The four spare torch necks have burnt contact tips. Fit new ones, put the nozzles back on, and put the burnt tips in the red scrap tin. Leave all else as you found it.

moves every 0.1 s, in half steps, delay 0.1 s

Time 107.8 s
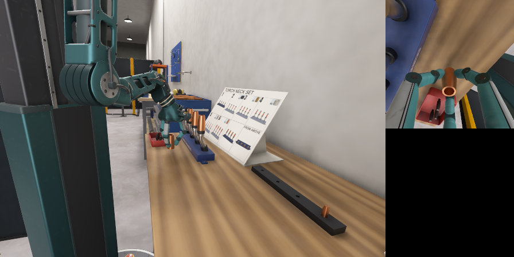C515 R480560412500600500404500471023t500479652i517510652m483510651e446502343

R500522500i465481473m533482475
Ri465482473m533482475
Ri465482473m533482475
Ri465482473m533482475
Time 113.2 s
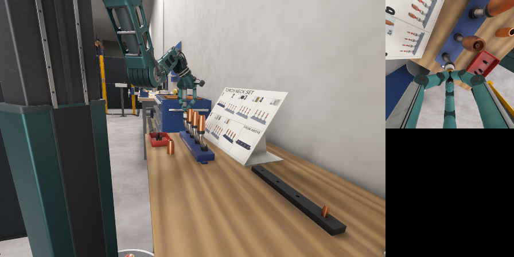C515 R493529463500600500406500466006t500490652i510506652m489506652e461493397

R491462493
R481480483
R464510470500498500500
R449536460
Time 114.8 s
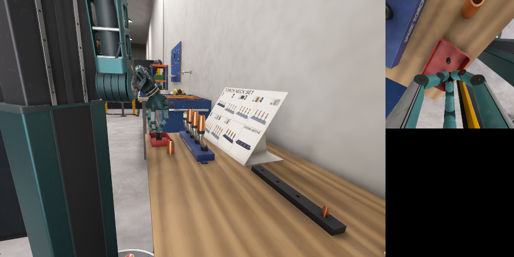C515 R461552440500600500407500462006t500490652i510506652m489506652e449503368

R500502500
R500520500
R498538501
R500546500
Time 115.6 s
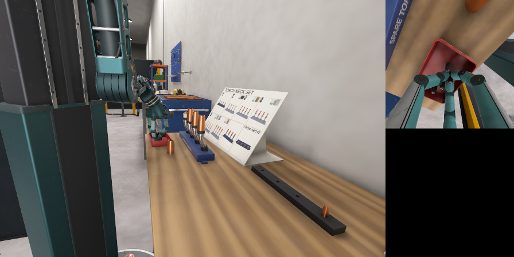C515 R461562440500600500407500462006t500490652i510506652m489506652e449503368

hold
Rt500506497i491495495m508495496
R500500500499502498500t500499500i499500500m501500500
R500500500499504498500i501500500m499500500
R500496500500504500500t500499500i501501500m499501500
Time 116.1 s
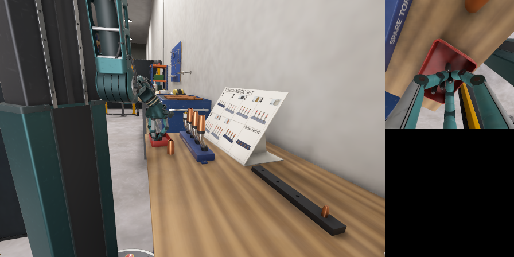C515 R461562440500600500407500463009t500488652i511506653m488507653e449503368

R500478500t500498499i502501499m498501499
R501456497t500498499i502501499m498501499
R504442486500506500500t500495500i504502500m496502500
R510440469500514500500m497502500
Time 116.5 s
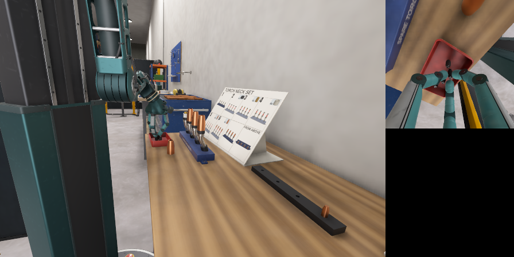C515 R461556440500600500406500465013t500486652i513507652m486508652e449503368

R522448443500520500500t500496501m499501501
R538460418500524500500
R550474403498526501500
R557484399497526499500
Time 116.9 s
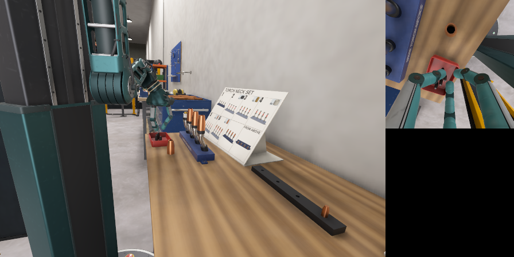C515 R466546427500600501402500479020t500482653i516509653m484509653e450504360

R563492403499524498500
R565496406499524498500
R569500408499522498500
R573500411499522498500
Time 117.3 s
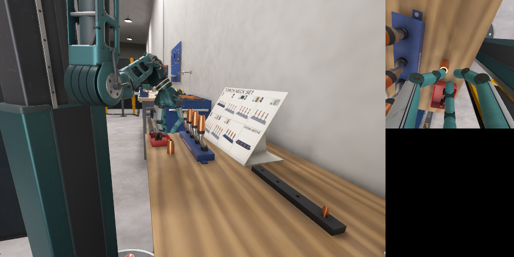C515 R480544406500600500400500497020t500482653i516509653m484509653e448503345

R577502413499522498500
R578504415499520498500
R581504417499518498500
R585504420499518498500
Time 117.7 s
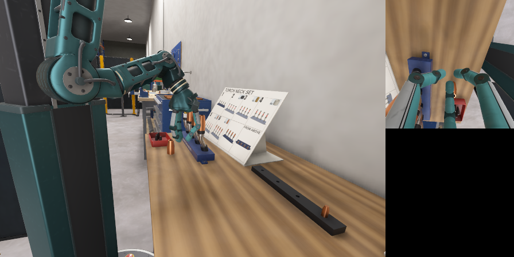C515 R495545388499600501401499512020t500482653i516509653m484509653e437501340

R588504421499518498500
R589506422498518497500
R590506424496516498500
R591506426497514499500
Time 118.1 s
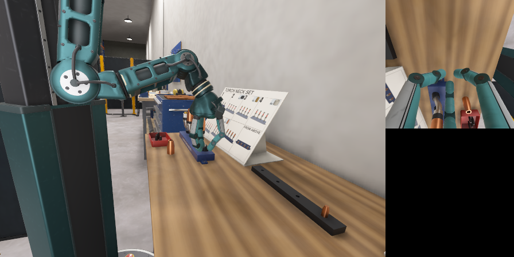C515 R513546371500600501403499525020t500482653i516509653m484509653e435502351

R593506425499514498500
R594506427499514498500
R596506430499514498500
R597506432499512498500
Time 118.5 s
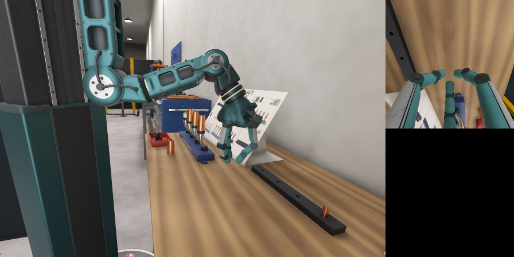C515 R531547356499600501406499535020t500482653i516509653m484509653e449504357

R597508432499512498500
R598508433499512498500
R599510435497512499500
R599510435497510499500
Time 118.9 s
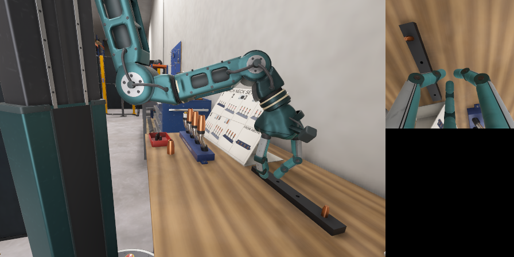C515 R551549341499600501410499544020t500482653i516509653m484509653e468502356

R596514439499508498500
R590516445498508497500
R571518459498506497500
R547516473499504498500
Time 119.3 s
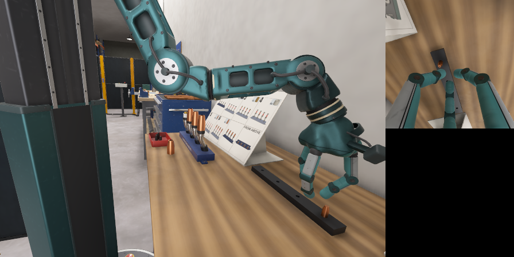C515 R570552329499600500413499549020t500482653i516509653m484509653e488494350

R523510489
hold
R501500502
hold
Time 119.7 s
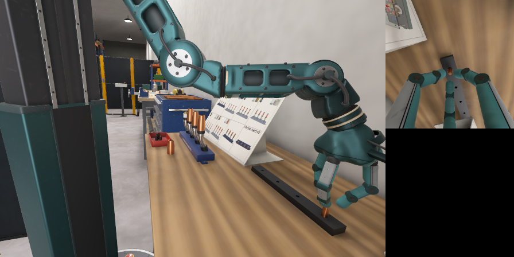C515 R574554326500600500413500550020t500482653i516509653m484509653e495490348

hold
hold
R503500501
hold
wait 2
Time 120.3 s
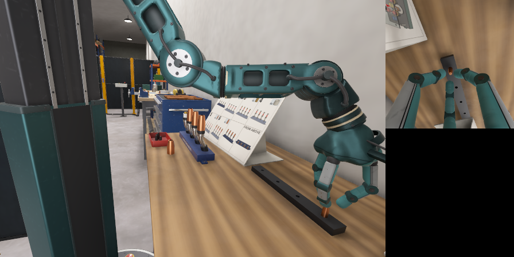C515 R575554326500600500413500550020t500482653i516509653m484509653e495490348

R500516500
R500532500
R500538500
R500532500
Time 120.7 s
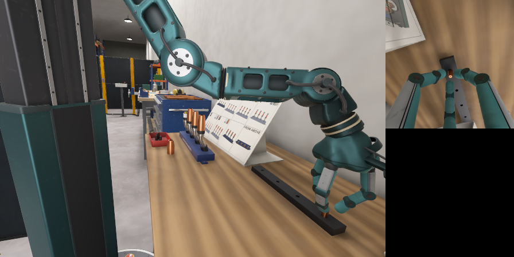C515 R575558326500600500413500550020t500482653i516509653m484509653e496490348

R500520500
hold
hold
hold
hold
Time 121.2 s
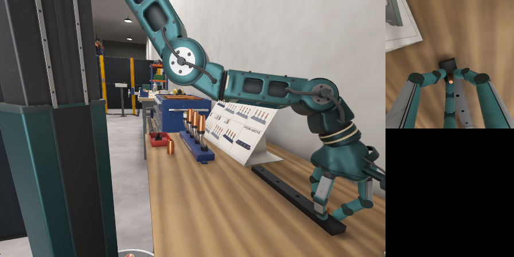C515 R575562326500600500413500550020t500482653i516509653m484509653e496490348

hold
Rt500505500i495497500m505497500
hold
Rt500506500i495497500m505497500
Rt500506500i495497500m505497500
Rt500505500i499499499m501499499
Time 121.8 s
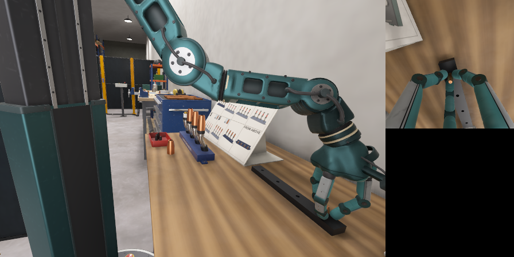C515 R575562326500600500413500550011t500487653i512507653m488507653e496490348

Rt500501499i497498498m503498498
Rt500506496i490495494m510495494
Rt500510494i484491491m516491491
Rt500513493i482490489m518490489
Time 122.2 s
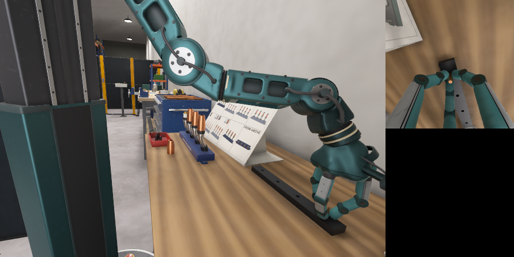C515 R575562326500600500413500550008t500489653i511507653m489506653e496490348

hold
R500494500
R500484500
R497472506500498500500
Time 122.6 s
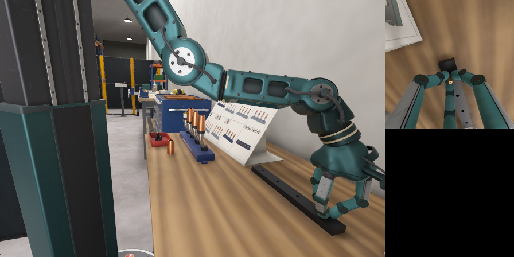C515 R575561326500600500413500550006t500490652i511506653m490506652e496490348

R491462517500494500500
R480454537500490500500
R466450564500486500500
R454454583500482500500
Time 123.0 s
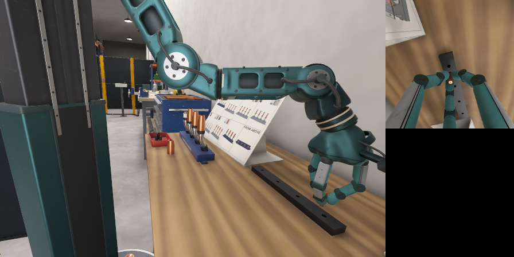C515 R573554330500600500412500547006t500490652i511506653m490506652e492492350

R450460592500480500500
R449464595501480502500
R450468597501480502500
R448472598501480502500
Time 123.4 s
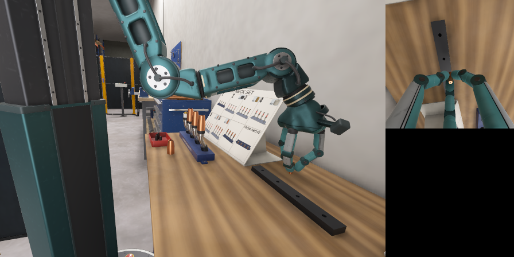C515 R563545348501600499406501534006t500490652i511506653m490506652e481498357

R447474596501480502500
R447474596501480502500
R446476597501480502500
R447476599501482502500
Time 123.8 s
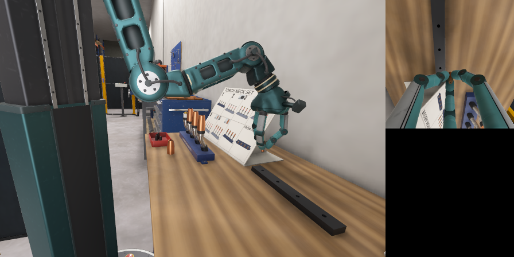C515 R552539369501600499402501520006t500490652i511506653m490506652e472501361

R446478597501482502500
R446478597501482502500
R444478598501482502500
R444478598501482502500
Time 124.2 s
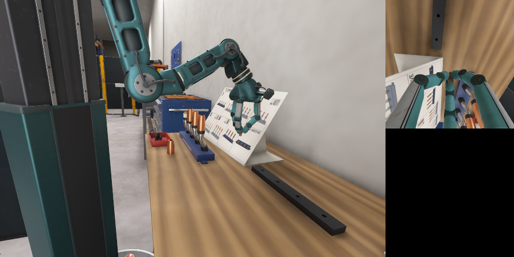C515 R541534389501600499400501507006t500490652i511506653m490506652e467502365

R445478595501482502500
R445478595503484501500
R443478596503484501500
R443478596501484502500
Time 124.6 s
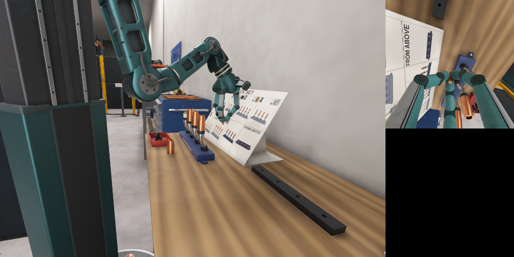C515 R529529410501600500400501494006t500490652i511506653m490506652e466501371

R442480594501484502500
R442480594501484502500
R441478593501486502500
R439478594501486502500
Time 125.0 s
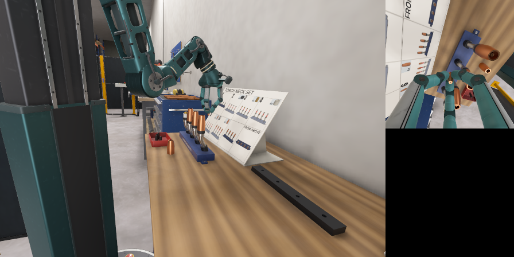C515 R518525427501600500401501484006t500490652i511506653m490506652e466499379

R438480592500486500500
R437482590500486500500
R436484589501488502500i482491489m518491489
R441496577501490502500i482491489m518491489
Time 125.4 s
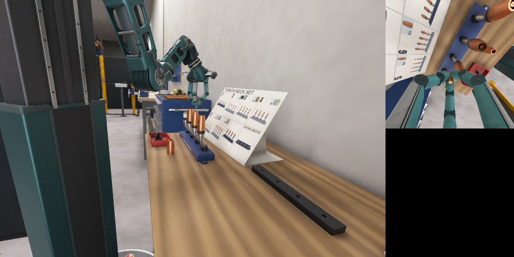C515 R504521449501600499404501473006t500490652i511506653m490506652e464495392

R453512558500492500500i482491489m518491489
R469526534502494499500i482491489m518491489
R486534515503496501500i482491489m518491489
R497530502i482491489m518491489
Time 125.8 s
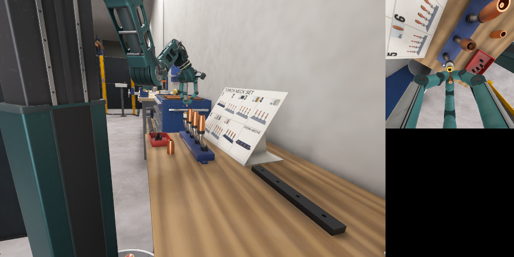C515 R494522462501600499406501467006t500490652i511506652m490506652e461492399

R501516497i482491489m518491489
Ri482491489m518491489
R500500500i482491489m518492489
Ri482491489m518492489
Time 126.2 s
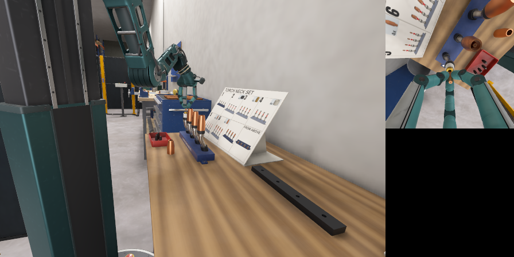C515 R493527462500600500406500466006t500490652i511506652m490506652e461493397

Ri482491489m518492489
Ri482491489m518492489
Ri482491489m518492489
Ri482491489m518492489
R498498501i482491489m518492489
Ri482491489m518492489
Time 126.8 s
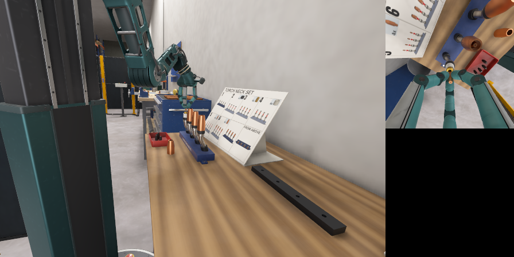C515 R493527463500600500406500466006t500490652i511506652m490506652e461493397

Ri482491489m518492489
Ri482491489m518492489
R502502499i482491489m518492489
R502506499i482491489m518492489
R502510499i482491489m518492489
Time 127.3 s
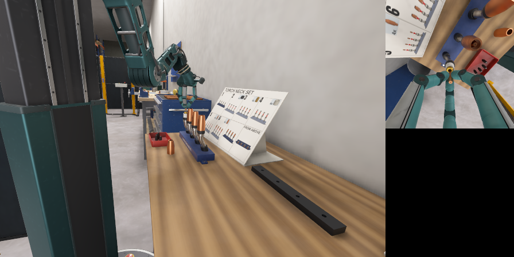C515 R493526463500600500406500466006t500490652i511506652m490506652e461493397

R500512500i482491489m518492489
R500514500i482491489m518492489
R500512500i482491489m518492489
R500512500i482491489m518492489
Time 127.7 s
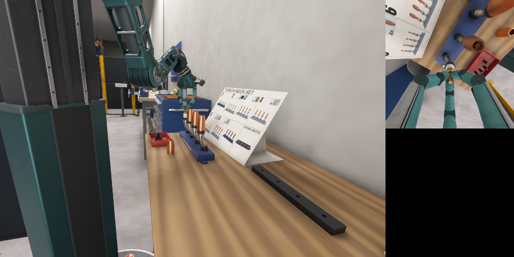C515 R493529463500600500406500466006t500490652i511506652m490506652e461494396

R500510500i482492489m518492489
R500506500i482492489m518492489
Ri482492490m518492490
Ri482492490m518492490
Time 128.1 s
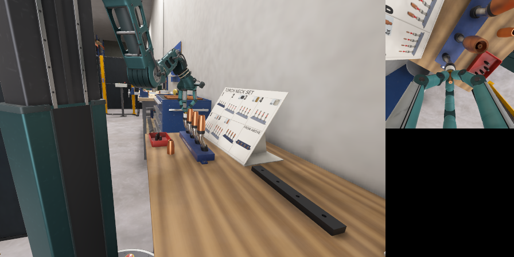C515 R493531463500600500406500466006t500490652i511506652m490506652e461494396

Ri482492490m518492490
Rt500509495i486494492m514494492
Rt500503499i495498498m505498498
R500500500500502500500t500499500i501500500m499500500
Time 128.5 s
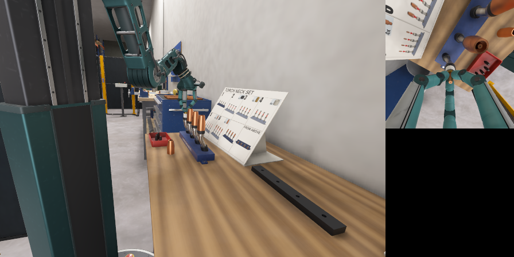C515 R493531463500600500406500466007t500490652i511506653m490506653e460494396

R500500500500504500500t500499500m499501500
R500496500t500498500i501501500m499501500
R500478500500502500500t500498499i502501499m498501499
R498458497t500494499i505503499m495503499
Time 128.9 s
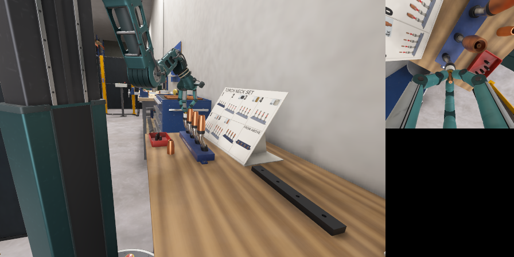C515 R493531463500600500405500468011t500488652i512507653m488507653e461494396

R491448484t500489500i509505500m491505500
R482452469t500485501i513507500m487507500
R464468442t500487501i511506500m489506500
R450488418498502501500i507504500
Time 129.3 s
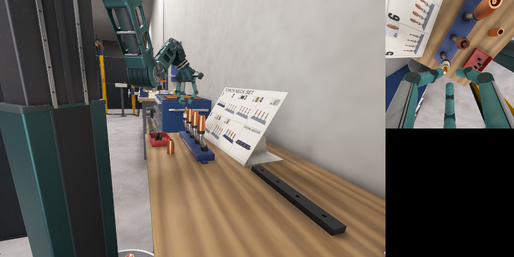C515 R491520458500600501405501468034t500474652i522513652m478513652e460494397

R444510405
R450526402
R460542400
R473556402498502501500
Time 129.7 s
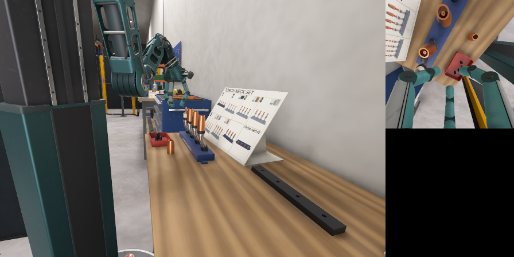C515 R480523439500600501405501469045t500469653i527515652m473516652e454500381

R491566406
R504572412
R515576422500502500500
R517580434
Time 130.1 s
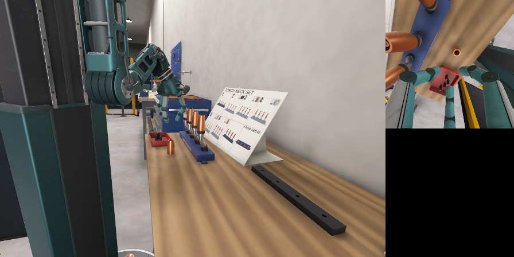C515 R478537420500600500405500470045t500469653i527515652m473516652e450504357

R512568458
R507550480
R503528494
hold
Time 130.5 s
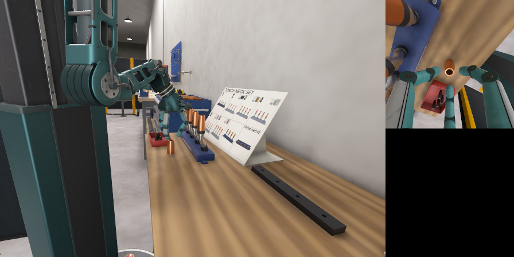C515 R480550412500600500404500471045t500469653i527515652m473516652e447502344

hold
hold
R500514500
R503532501
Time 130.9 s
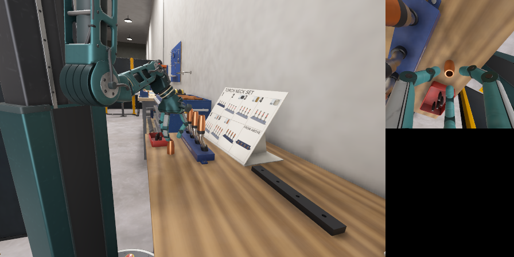C515 R481551412500600500404500471045t500469653i527515652m473516652e446502343

R503546501
R500550500
R500544500
R500534500
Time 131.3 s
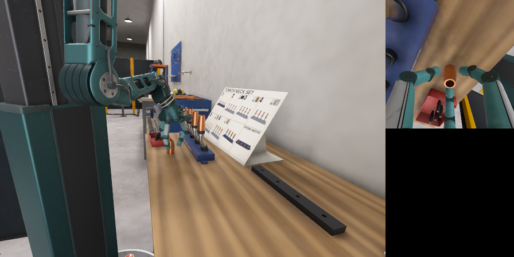C515 R481560412500600500404500471045t500469653i527515652m473516652e446502343

R500518500
hold
hold
Rt500503500i498499500m502499500
Rt500506500i496498500m504498500
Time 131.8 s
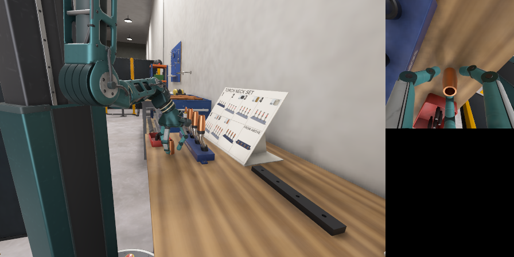C515 R481563412500600500404500471045t500469653i527515652m473516652e446502343

hold
Rt500505500i496498500m504498500
Rt500505500i496498500m504498500
Rt500505500i496498500m504498500
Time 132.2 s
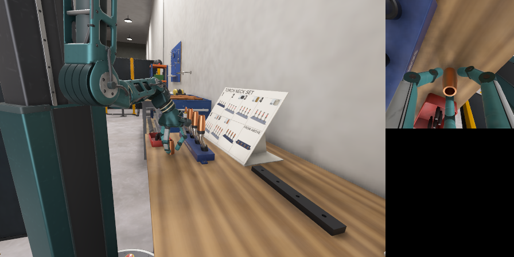C515 R481563412500600500404500471035t500476653i523513652m477513652e446502343

Rt500505500i496498500m504498500
Rt500501500i496498500m504498500
Ri496498500m499500500
Rt500507497i493496497m507496497
Rt500519491i480488488m521488488
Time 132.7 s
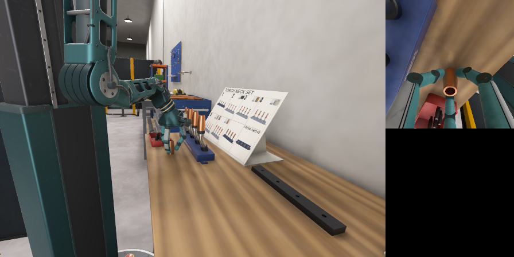C515 R481563412500600500404500471028t500479653i519511653m480512653e446502343

R500502500t500524488i474485483m528484483
R500498500
R500478500m526485484
R499456503
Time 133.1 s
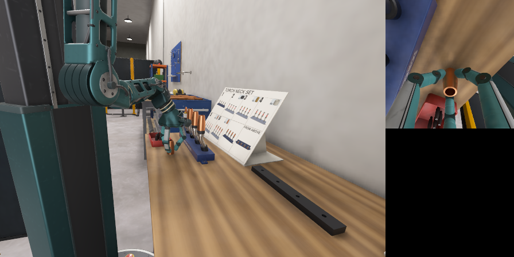C515 R481563412500600500404500471023t500481652i517510652m481511652e446502343

R494430513
R488412528500498500500t500523488i474485482m527484482
R487408545t500525486i470483479m530482479
R489412560498498501500t500528483i468481475m533480475
